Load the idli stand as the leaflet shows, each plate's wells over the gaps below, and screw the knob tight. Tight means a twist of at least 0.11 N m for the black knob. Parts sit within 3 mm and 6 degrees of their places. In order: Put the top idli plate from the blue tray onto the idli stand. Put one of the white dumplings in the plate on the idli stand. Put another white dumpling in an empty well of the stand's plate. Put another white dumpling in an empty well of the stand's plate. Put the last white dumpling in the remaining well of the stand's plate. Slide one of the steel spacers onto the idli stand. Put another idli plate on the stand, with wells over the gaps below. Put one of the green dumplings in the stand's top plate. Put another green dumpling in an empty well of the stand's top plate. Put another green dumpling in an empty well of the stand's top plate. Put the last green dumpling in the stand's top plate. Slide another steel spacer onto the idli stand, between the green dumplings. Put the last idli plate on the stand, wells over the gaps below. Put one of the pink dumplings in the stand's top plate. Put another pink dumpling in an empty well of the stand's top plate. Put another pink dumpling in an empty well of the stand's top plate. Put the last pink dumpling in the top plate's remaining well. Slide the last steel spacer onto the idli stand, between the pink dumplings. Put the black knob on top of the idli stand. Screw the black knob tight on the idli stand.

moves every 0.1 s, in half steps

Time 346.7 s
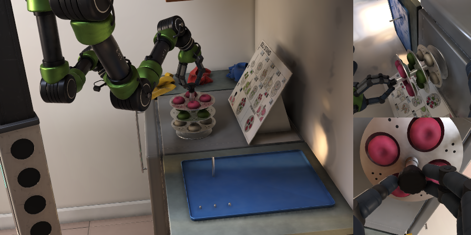C525 R500665673499600500416499445028t500475646i512520647m488520648e454638588 L437682691558535426509587548126t500575645i512426647m488426647e386650639

Rt500505499i500498499m500497498
Rt500508498i500497499m500495498
R501498498
R499498497i500497499m500495499
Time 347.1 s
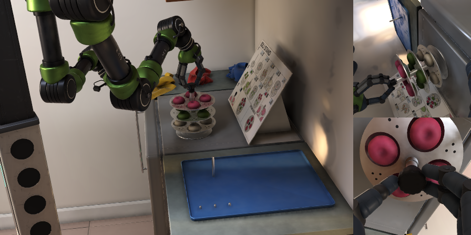C525 R500665674499600500416499445026t500477645i512520647m488520647e454638588 L437682691558535426509587548126t500575645i512426647m488426647e386650639

hold
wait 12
R499498497501516498500
R499498497500546500500
R499498497500578500500
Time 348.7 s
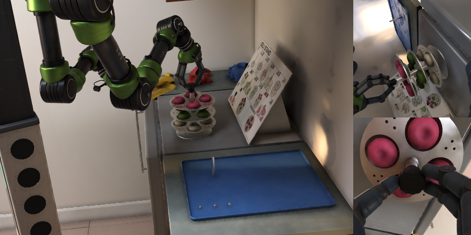C525 R500665673499600500410499456026t500477645i512520647m488519647e454637589 L437682691558535426509587548126t500575645i512426647m488426647e386650639

R499498497500596500500
R499498497501604498500
R499498497501608498500
R499498497499590497500
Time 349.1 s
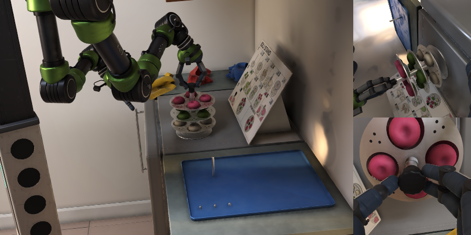C525 R500665673499600501400499509026t500477645i512520647m488519647e455634595 L437682691558535426509587548126t500575645i512426647m488426647e386650639

R499498497498560499500
hold
hold
hold
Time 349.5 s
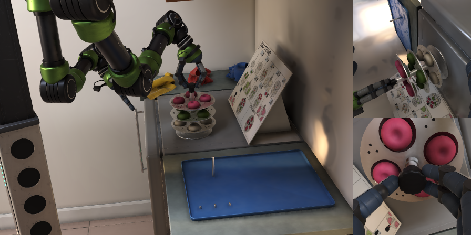C525 R500665673500600500404500528026t500477645i512520647m488519647e455631599 L437682691558535426509587548126t500575645i512426647m488426647e386650639

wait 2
Rt500503499i500498499m500497499
Rt500499500i500499500m500499500
Rt500498500i500502500m500502500
Rt500497500i500503500m500503500
Rt500497500i500504500m500504500
Rt500497500
Rt500499500i500503500m500504500
hold
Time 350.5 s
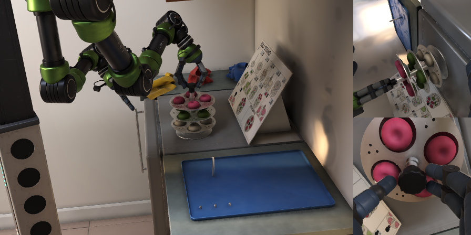C525 R500665673500600500404500528035t500472645i512524647m488524647e455631599 L437682691558535426509587548126t500575645i512426647m488426647e386650639

Rt500501500i500502500
hold
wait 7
R499498497500490500500
R499498497500472500500
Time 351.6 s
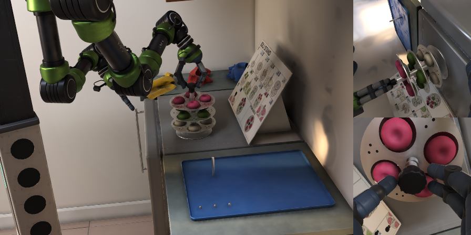C525 R500665673500600500404500527036t500473645i512526647m488526647e455631599 L437682691558535426509587548126t500575645i512426647m488426647e386650639

R499498497500454500500
R499498497500442500500
R498500496501436498500
R498498496503436499500
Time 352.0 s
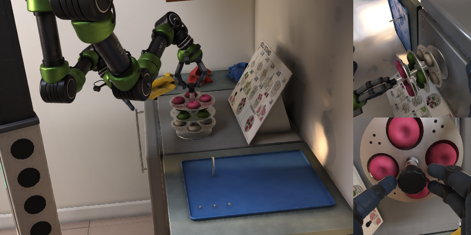C525 R500665674499600499400499500036t500473645i512526647m488526647e455633596 L437682691558535426509587548126t500575645i512426647m488426647e386650639

R498500496503446499500
R499498497502464501500
R499500497500482500500
R501498498
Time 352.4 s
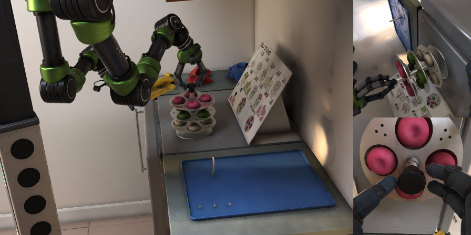C525 R500665673499600500403499477036t500473645i512526647m488526647e454636592 L437682691558535426509587548126t500575645i512426647m488426647e386650639

hold
hold
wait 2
Rt500505500i500495500m500494500
hold
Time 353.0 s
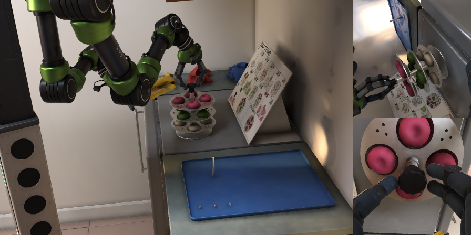C525 R500665674500600500403500476032t500475645i512524647m488524647e454636592 L437682691558535426509587548126t500575645i512426647m488426647e386650639

Rt500505500i500495500m500494500
Rt500501500i500495500m500494500
Rt500499500i500495500m500498499
Rt500502500i500499500m500497499
Rt500506498i500497498m500495498
Rt500508498i500497498
Ri500496499m500494499
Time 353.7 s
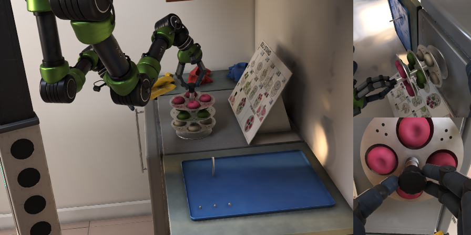C525 R500665674500600500403500476026t500477645i512520646m488520647e454636592 L437682691558535426509587548126t500575645i512426647m488426647e386650639

Ri500496499
Rm500494498
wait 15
R498498496500502500500
R498498496500506500500
R499498497500510500500
R499498497500512500500
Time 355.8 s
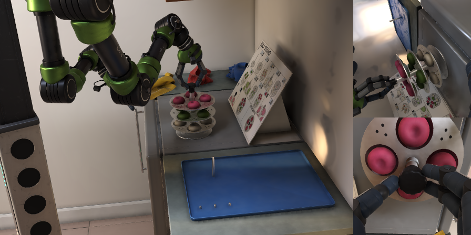C525 R500665674500600499402499478026t500477645i512520646m488520647e454635592 L437682691558535426509587548126t500575645i512426647m488426647e386650639

hold
hold
hold
hold
Rt500503499i500498499m500497499
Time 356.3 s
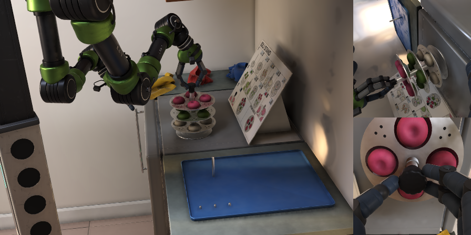C525 R500665674500600499402499482027t500476646i512520646m488521647e454635593 L437682691558535426509587548126t500575645i512426647m488426647e386650639

Rt500499500i500499500m500499500
Rt500498500i500502500m500502500
Rt500497500i500503500m500503500
Rt500497500i500504500m500504500
Rt500497500
Rt500499500i500503500m500503500
hold
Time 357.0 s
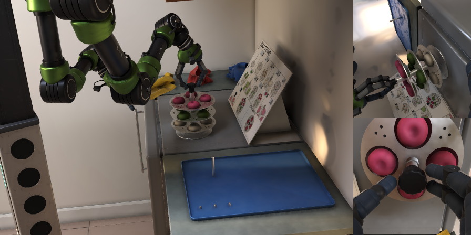C525 R500665674500600499402499482035t500473646i512525647m488525647e454635593 L437682691558535426509587548126t500575645i512426647m488426647e386650639

hold
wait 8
Rt500505500i500495500m500494500
hold
Rt500505500
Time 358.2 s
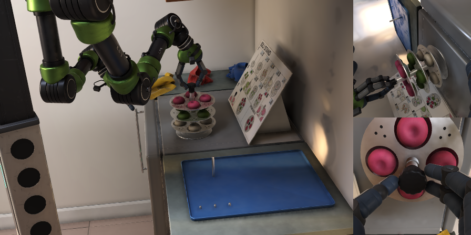C525 R500665674500600499402499482028t500476646i512522647m488522647e454635593 L437682691558535426509587548126t500575645i512426647m488426647e386650639

Rt500501500i500495500m500494500
Ri500495500m500499500
Rt500502499i500499500m500498499
Rt500506498i500498499m500496498
Rt500509497i500495498m500493497
Rm500493498
Rt500508498
Rt500508498
hold
Rt500509498m500493498
hold
hold
Rt500509497i500494498
Rm500492498
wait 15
Rt500504499i500497499m500496499
Rt500501500i500499500m500499500
Rt500498500i500502500m500502500
Rt500497500i500503500m500503500
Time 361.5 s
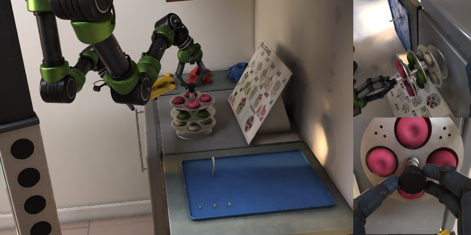C525 R500665674500600499402499482027t500476646i512521647m488521647e454635593 L437682691558535426509587548126t500575645i512426647m488426647e386650639

Rt500496500i500504500m500504500
hold
Rt500499500i500503500m500503500
hold
hold
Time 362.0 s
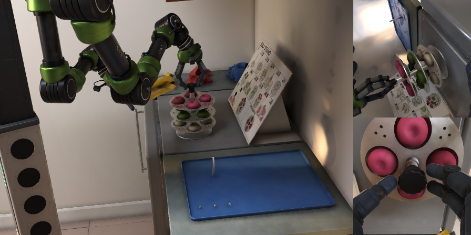C525 R500665674500600499402499482035t500473646i512525647m488526647e454635593 L437682691558535426509587548126t500575645i512426647m488426647e386650639

hold
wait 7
R499498497500486500500
R499498497500462500500
R499498497500438500500
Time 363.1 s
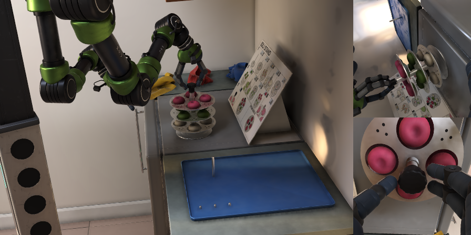C525 R500665674499600499404499472035t500473646i512525647m488526647e454635592 L437682691558535426509587548126t500575645i512426647m488426647e386650639

R499500497502436501500
R500498496
hold
R499498497501492498500
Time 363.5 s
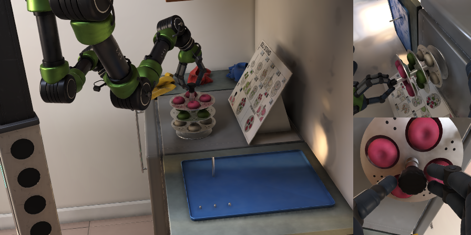C525 R500665673499600499413499451035t500473646i512525647m488526647e454637589 L437682691558535426509587548126t500575645i512426647m488426647e386650639

hold
R498498499500498500500
R499498497
hold
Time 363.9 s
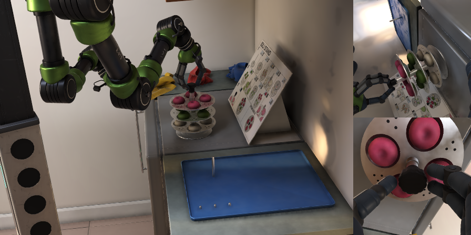C525 R500665674500600499414499449035t500473646i512525647m488526647e454637589 L437682691558535426509587548126t500575645i512426647m488426647e386650639

hold
hold
Rt500505500i500495500m500494500
hold
Rt500505500i500495500m500494500
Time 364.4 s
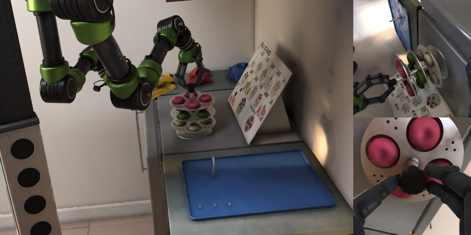C525 R500665674499600499414499450029t500476646i512523647m488522647e454637589 L437682691558535426509587548126t500575645i512426647m488426647e386650639

Rt500501500i500495500m500494500
Ri500495500m500499499
Rt500503499i500499500m500497499
Rt500507498i500497499m500494498
Rt500510497i500494498m500492498
Rt500510497
Rm500491497
Ri500494498
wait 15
R499498497500508500500
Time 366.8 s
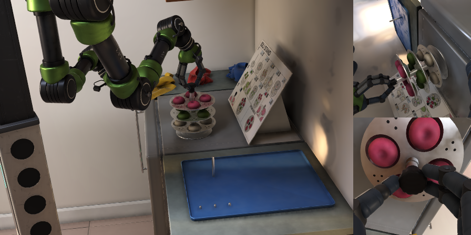C525 R500665674499600499414499450025t500478645i512520647m488520647e454637589 L437682691558535426509587548126t500575645i512426647m488426647e386650639

R499498497500520500500
R499498497500532500500
R499498497501538498500
R499498497501542498500
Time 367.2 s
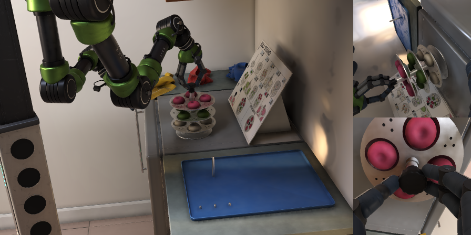C525 R500665673499600499408499461025t500478645i512520647m488520647e454637590 L437682691558535426509587548126t500575645i512426647m488426647e386650639

R499498497500542500500
R499498497500542500500
R499498497500542500500
R499498497500544500500
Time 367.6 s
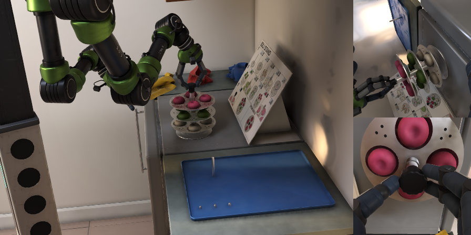C525 R500665673499600500401499483025t500478645i512520647m488520647e454635593 L437682691558535426509587548126t500575645i512426647m488426647e386650639

R499498497500544500500
R498498499498544499500
R498498499498542499500
R499498497498536499500
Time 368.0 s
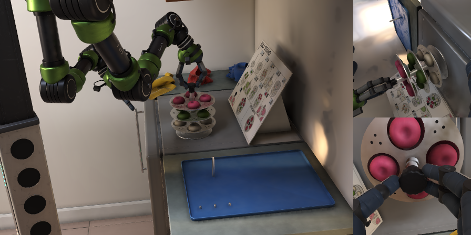C525 R500665673499600499400499507025t500478645i512520647m488520647e455633596 L437682691558535426509587548126t500575645i512426647m488426647e386650639

hold
hold
hold
R499498497
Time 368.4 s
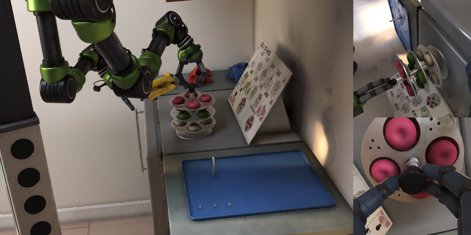C525 R500665673499600499401500517026t500477646i512520647m488521647e455632598 L437682691558535426509587548126t500575645i512426647m488426647e386650639

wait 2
Rt500505499i500497499m500496499
Rt500501500i500499500m500499500
Rt500498500i500502500m500502500
Rt500497500i500503500m500503500
Rt500496500i500504500m500504500
hold
Ri500503500m500503500
hold
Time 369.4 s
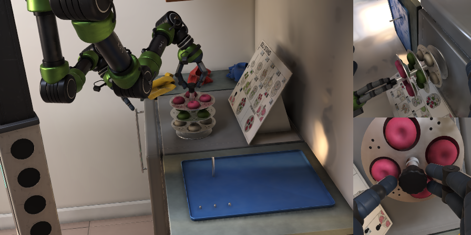C525 R500665673499600499401500517035t500473646i512525647m488525647e455632598 L437682691558535426509587548126t500575645i512426647m488426647e386650639

hold
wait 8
R499498497500486500500
R499498497500462500500
R498500496500438500500
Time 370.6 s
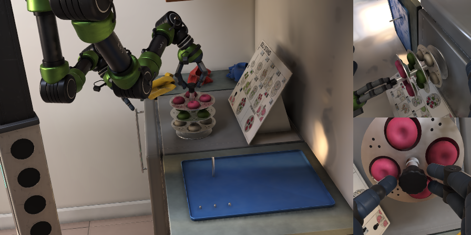C525 R500665673499600499401499510036t500473646i512525647m488526647e455632597 L437682691558535426509587548126t500575645i512426647m488426647e386650639

R498498496502422501500
R498498496502416501500
R499498497503414499500
R499498497503428499500
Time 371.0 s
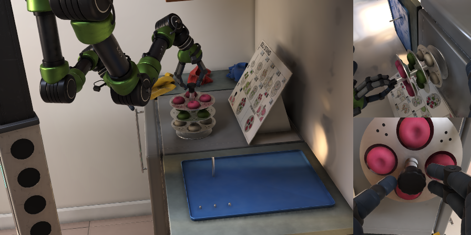C525 R500665673499600498405499468036t500473646i512525647m488526647e454636591 L437682691558535426509587548126t500575645i512426647m488426647e386650639

R501498498503454499500
hold
R498498499500492500500
hold
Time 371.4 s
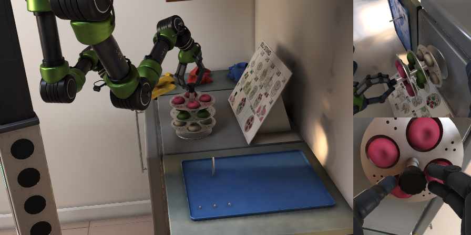C525 R500665673500600499414499450036t500473646i512525647m488526647e454637589 L437682691558535426509587548126t500575645i512426647m488426647e386650639

hold
hold
hold
Rt500506500i500494500m500494500
hold
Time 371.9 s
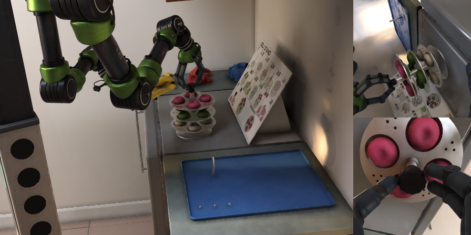C525 R500665674500600499414499449032t500475646i512523647m488524647e454637589 L437682691558535426509587548126t500575645i512426647m488426647e386650639

Rm500494500
Rt500500499i500494500m500494500
Ri500499499m500497499
Rt500505499i500497499m500496499
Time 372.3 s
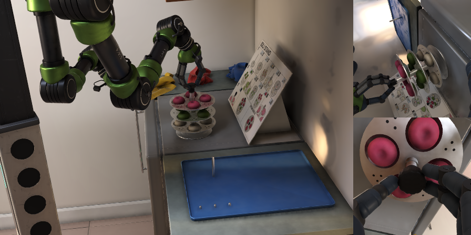C525 R500665674500600499414499449028t500475645i512520647m488520647e454637589 L437682691558535426509587548126t500575645i512426647m488426647e386650639

Rt500509498i500495498m500495498
Rt500512497i500493498m500493497
hold
hold
Rm500493498
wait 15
R499498497500514500500
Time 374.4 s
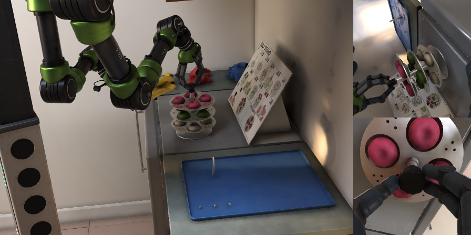C525 R500665674500600499414499449025t500477645i512520647m488520647e454637589 L437682691558535426509587548126t500575645i512426647m488426647e386650639

R499498497500538500500
R499498497500562500500
R498498496501578498500
R499498497501584498500
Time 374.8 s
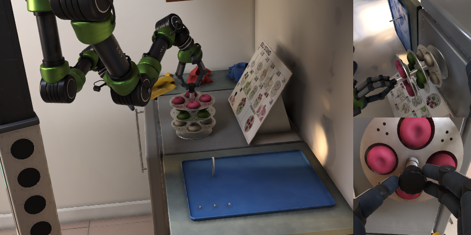C525 R500665674499600499402499479025t500477645i512520647m488520647e454636592 L437682691558535426509587548126t500575645i512426647m488426647e386650639

R499498497501586498500
R499498497500572500500
R499498497498548499500
hold
